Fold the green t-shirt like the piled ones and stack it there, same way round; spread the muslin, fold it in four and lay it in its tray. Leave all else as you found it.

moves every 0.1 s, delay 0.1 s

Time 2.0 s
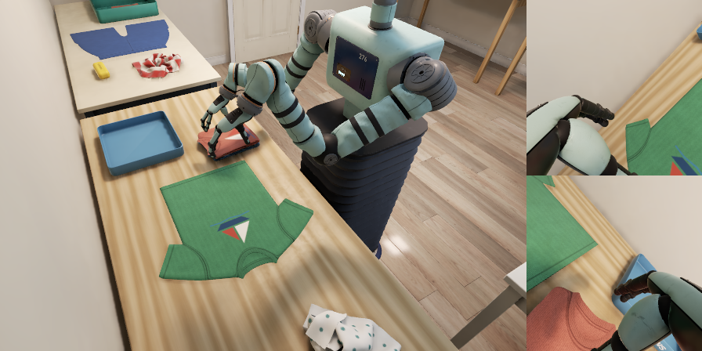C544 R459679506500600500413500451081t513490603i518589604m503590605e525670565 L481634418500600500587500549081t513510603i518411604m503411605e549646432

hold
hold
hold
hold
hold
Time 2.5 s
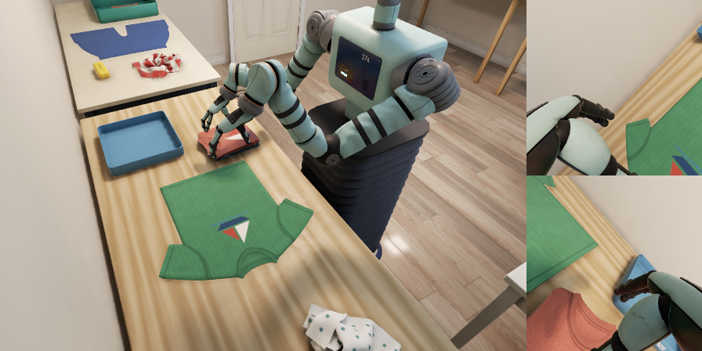C544 R459680506501600500413500451081t513490603i518589604m503590605e524670565 L480634419501600500587500549081t513510603i518411604m503411605e548646432

hold
hold
R499498497t500504501i500496501m500496500 L501501497t500496501i500504501m500504500
R496498493m500495500 L499504493m500505500e504502485
R492497486t500504501i500495501m500495500 L499509487t500496501i500505501m500505500e507503474
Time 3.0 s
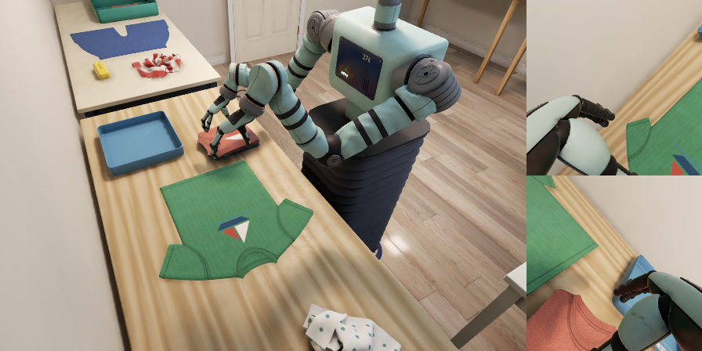C544 R458679505500600500413500451081t513493604i518586605m503586605e523670563 L481635417500600500587500549081t513507604i518414605m504414605e549646429

R489495479t500505500i500495500m500495500 L499514481t500495500i500505500m500505500e511504466
R485494473t500506501i500497501m500499500 L498519475t500494501i500503501m500501500e516502458
R482493469t500520501i500489501m500494500 L497523472t500479501i500512501m500506500e519499454
R481493468t500504501i500498500m500498500 L498524470t500496501i500502500m500502500e520498458
R482494467t501516500i500489500m500493500 L498524470t500484500i500510500m500507500e518499469
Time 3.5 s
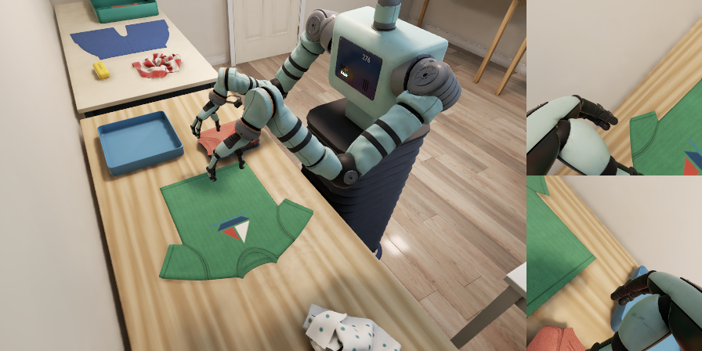C544 R449677490501600500413501451059t513507606i518576607m503580605e513666551 L479647404501600500587500549058t513493606i518425607m504420605e558647408

R481493468t500491499i500505499m500501500 L497524471t500509499i500494499m500499500
R481493468 L497524471
R480493468 L497524470
R480493468 L497524471
R481493467 L497524471
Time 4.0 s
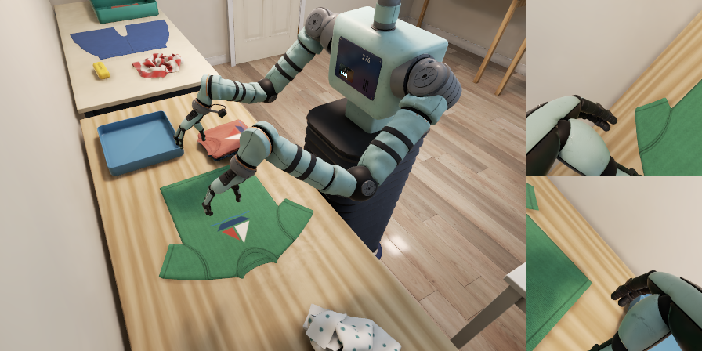C544 R438675471501600501413501451069t513499605i518580606m503581605e502658535 L477661387501600500587499549069t513501605i518419606m504419605e565647399

R482493469 L497523472
R484494473 L497520475
R487495478 L498516480
R491495486 L499510487
R495496492499501501500 L500505493
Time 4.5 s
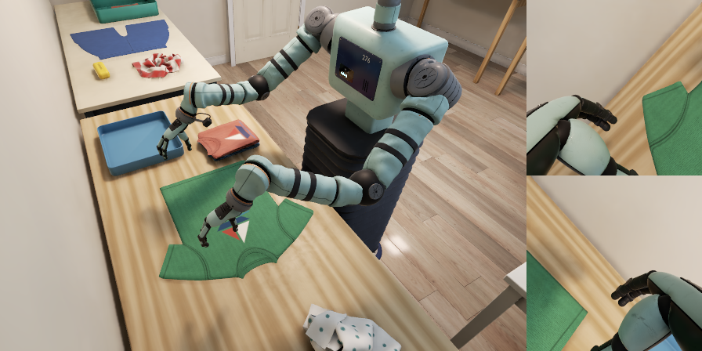C544 R430673457501600501413501451070t513498605i518580606m503581605e496648524 L475672375501600500587499549070t513502605i518419606m504419605e567645396

L500501498
L501499500500500501500
R501499501
hold
hold
hold
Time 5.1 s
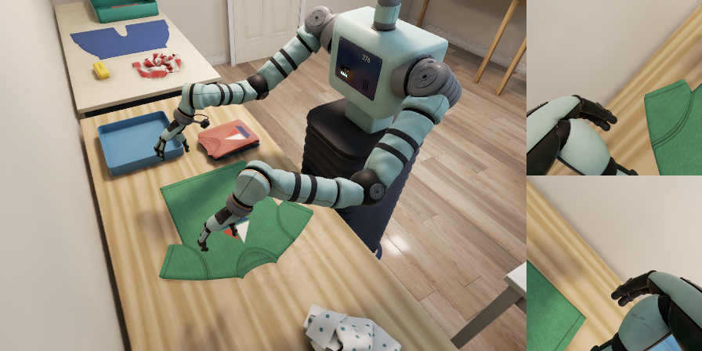C544 R429672456500600500412500452070t513498605i518580606m503581605e496648523 L475673374500600500587500549070t513502605i518419606m504419605e567645395

R501498501 L501497502
R501497502
L501497502
hold
hold
hold
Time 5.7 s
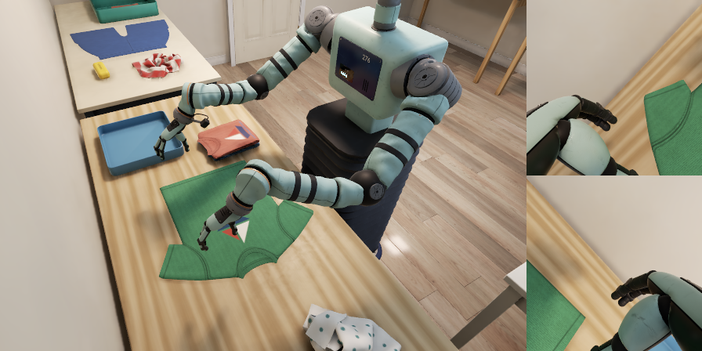C544 R429672457500600500412500452070t513498605i518580606m503581605e496648523 L475672374500600500587500549070t513502605i518419606m504419605e567645396

R501500500 L501500501
R501506500e501509496 L501507501e497508502
R501515501e502520494 L501515500e496520503
R501523501e502528493 L501522500500500499500e495527503
R500526500e503529493 L500526500e496529503
R501522500501500500500e501527493 L500523501e496528502
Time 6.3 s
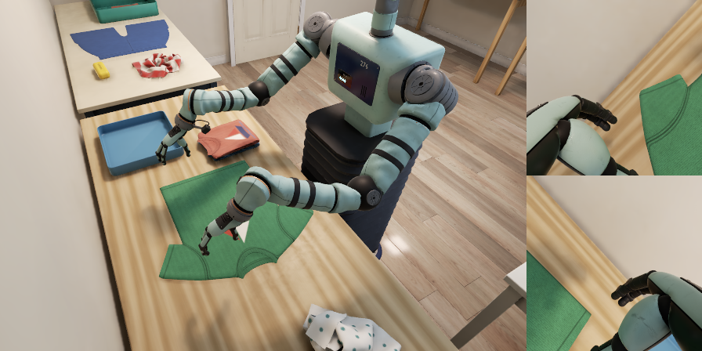C544 R429681457500600500412500452070t513498605i518580606m503581605e497659521 L475681374501600501587499548070t513502605i518419606m504419605e566656397

R502518501e500526494 L501519501e496527501
R501518501e500526494 L502518501e496527501
R501518500e501526493 L502518500e496527501
R501516500e501526493 L501517501e495526501
R501516500e501527492 L501515501e495526502
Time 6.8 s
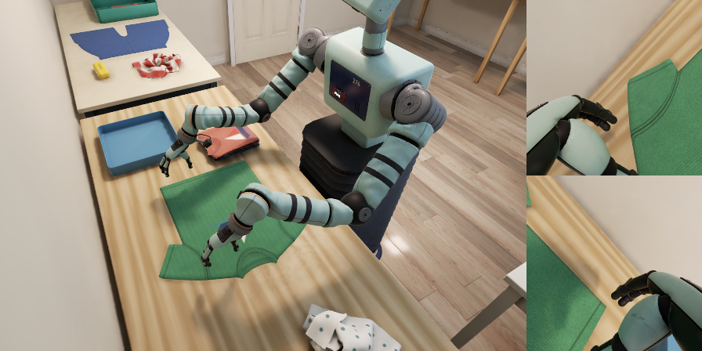C544 R430693456501600501412501452070t513498605i518580606m503581605e498675518 L475693374501600500587499549070t513502605i518419606m504419605e565672398

R501511501e502526489 L501511501e493526502
R501503501499500501500e502519488 L501503501500500501500e493519503
Re502507492 Le495507503
R502496501 L501496501
hold
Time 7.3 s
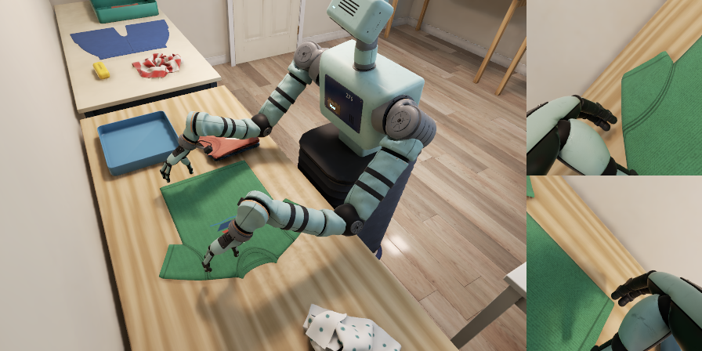C544 R429697456500600500412500452070t513498605i518580606m503581605e500683513 L475697374500600501587500548070t513502605i518419606m504419605e563681399

hold
R500501500 L500501501
R500503500 L500503501
R500506501e495499507 L500505501
R500509501e492499513 L501508501
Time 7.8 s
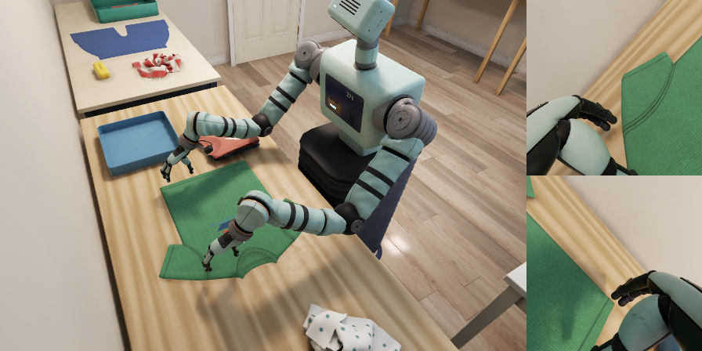C544 R430698456500600500412500452070t513498605i518580606m503581605e499683515 L475698374500600501587500548070t513502605i518419606m504419605e563681399

R500511501e491499514 L501511502
R500513501e492499513 L500513502
R500513501e492498512 L499512502
R500510501500499499500e495498508 L499509501499500500500
R501506502e498499503 L500506501
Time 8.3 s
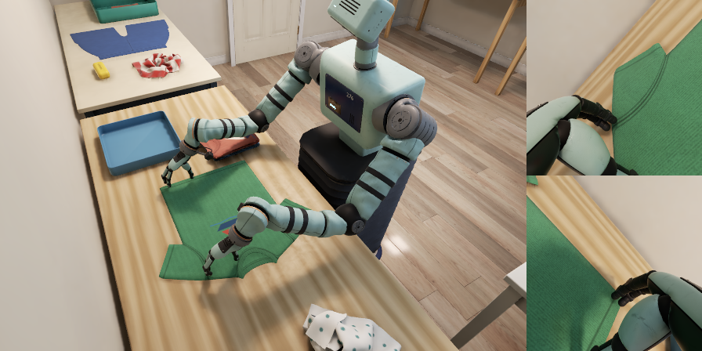C544 R429705456500600500412500452070t513498605i518580606m503581605e496683521 L474705375500600500587500548070t513502605i518419606m504419605e564682400

R501502501500500500500 L501503501
hold
hold
hold
R501499501
R501501501 L501500500
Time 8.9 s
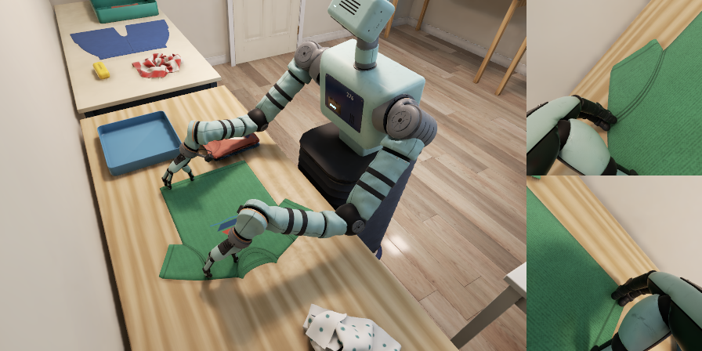C544 R429706457500600500413500451070t513498605i518580606m503581605e496683522 L474706375500600500587500548070t513502605i518419606m504419605e565682400

R501502500
R501501500 L501500501
R501501501
R501502501 L501500501
hold
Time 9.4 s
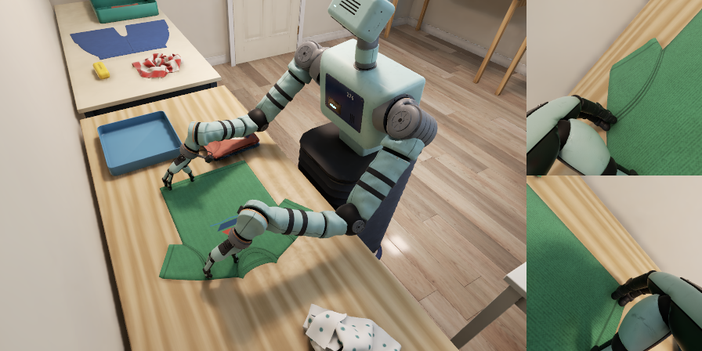C544 R429707457500600500413500451070t513498605i518581606m503581605e496683522 L474707375500600500587500549070t513502605i518419606m504419605e565682400

L500500500
L500501500
Rt500500499 Lt500501499
L501501501
Rm500499501
hold
L501501500
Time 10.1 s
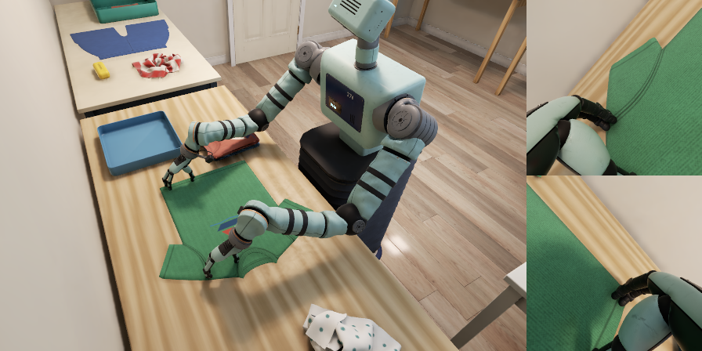C544 R429707457499600500413500451071t513498604i518581605m503581605e496683522 L474708375500600499587501549071t513502604i518419606m504419605e565683400

hold
Ri500501499 Li500501499
hold
Rt500508501i500495500m500495500 Lt500493501i500505500m500505501
Ri500493501 Li500507500m500505500
R501502500i500493500 L501502500i500507500m500505500
Rt500505500i500495500m500495500 Lt500495500i500506500m500505500
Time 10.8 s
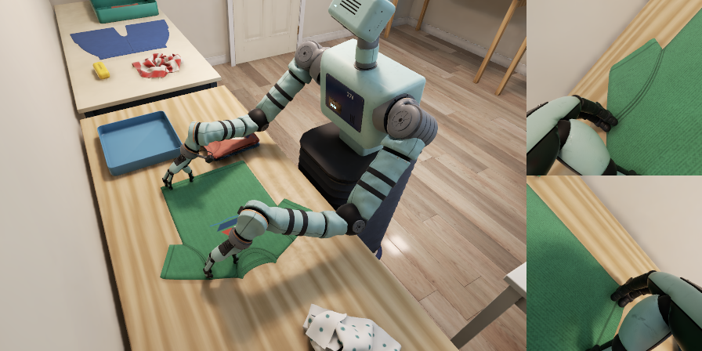C544 R429707457500600500413500451061t512503605i518576605m503578605e496683522 L474707375500600500587501548063t513499604i518425605m504422605e565682400

Ri500495500m500495500 Li500507500m500505500
R500502501t500504500i500494500m500495500 L500501500t500495500i500507500m500505500
Rt500505500m500495500 Lt500494500m500505500
Ri500495500m500495500 L501502501i500505500m500505500
Rt500505500i500495500m500495501 L501502501t500494500i500505500m500505500
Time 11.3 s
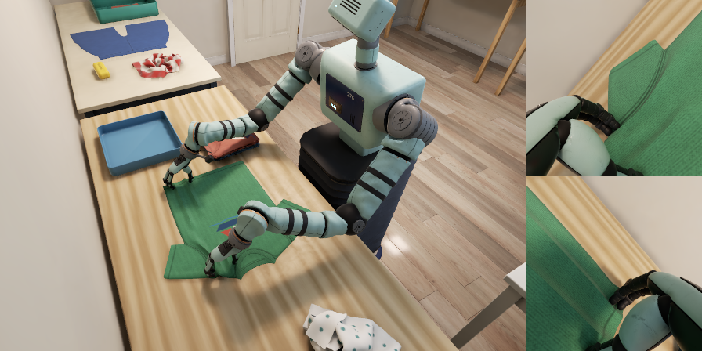C544 R429707457500600500413500451052t512506604i518570605m503572605e496683522 L474707375500600500587500549052t512495604i518432605m504429605e565682400

Rt500505500i500495500m500495501 Lt500494500i500505500m500505500
Rt500505500i500495500m500495500 Lt500494500i500504500m500505500
Rt500505500i500495500m500495500 L501501500t500494500i500504500m500504500
Rt500505500i500495500m500495500 Lt501494500i500504500m500504500
Rm500496500 Lt501494500i500504500m500504500
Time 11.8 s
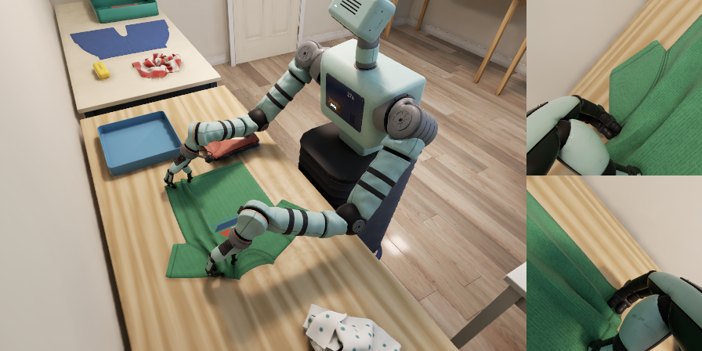C544 R429707457500600500413500451041t512511604i518564605m503566605e496683522 L474707375500600500587500548041t512491604i518438605m504436605e565682400

Rt500505500i500495500m500496500 Li500504500m500504500
Rm500496500 Lt500495500i500504500m500504500
Rt500505500i500495500m500496500 Lt500495500i500504500m500504500
Rt500505500i500495500m500496501 L500502500t500495500i500504500m500504500
Rt500505500i500495500m500496501 Lt500495500i500504500m500504500
